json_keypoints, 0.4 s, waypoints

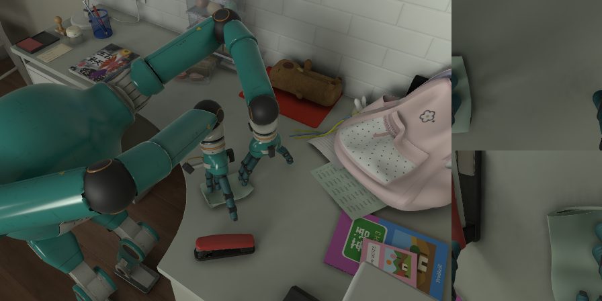R 426 190 54, 32 -20 -93, -78 50 -38, 126, tips 0 -76 146, 12 74 147, -12 74 146. L 456 361 28, 5 10 -99, 54 83 12, 126, tips 0 75 145, 12 -74 147, -12 -74 146. Camera 754 -259 829, -40 56 -73, 82 57 -1
{"right": {"points": [387.9, 214.6, 164.7, 482.7, 153.4, 81.1, 369.1, 226.8, 26.0], "thumb": [0.0, -75.6, 145.7], "index": [11.5, 74.3, 146.8], "middle": [-11.5, 74.2, 146.4]}, "left": {"points": [449.6, 349.0, 147.1, 495.7, 422.0, 36.3, 416.6, 300.4, 19.5], "thumb": [0.0, 75.4, 145.4], "index": [11.5, -74.3, 146.5], "middle": [-11.5, -73.9, 146.4]}}

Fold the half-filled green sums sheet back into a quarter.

{"right": {"points": [389.2, 214.3, 157.0, 484.0, 153.1, 73.4, 370.4, 226.5, 18.3], "index": [11.5, 74.8, 146.4], "middle": [-11.5, 73.7, 147.3]}, "left": {"points": [449.7, 348.2, 143.8, 495.9, 421.3, 33.2, 416.9, 300.0, 16.0], "thumb": [0.0, 75.3, 145.4], "index": [11.5, -72.6, 147.4], "middle": [-11.5, -73.7, 146.4]}}
